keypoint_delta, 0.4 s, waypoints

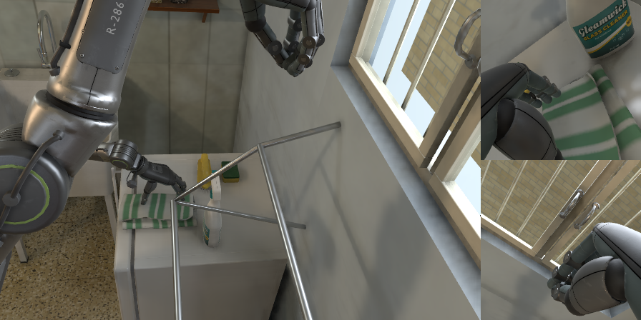R 89 270 514, 27 96 4, 95 -28 14, 0, tips 18 54 146, 27 61 150, 5 59 148, -15 61 145, -33 63 130. L -153 1131 1008, 2 100 1, -97 2 -26, 114, tips 18 13 147, 25 -124 148, 4 -125 149, -15 -125 145, -33 -123 122. Camera 1190, 7 67 74, 99 -11 0

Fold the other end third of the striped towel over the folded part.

R501500500495502500504500501t503523489i496483492m500494497r500500500l500500500 L502533499498499500498500498t500500500i500499500m500500500r500501500l500500500
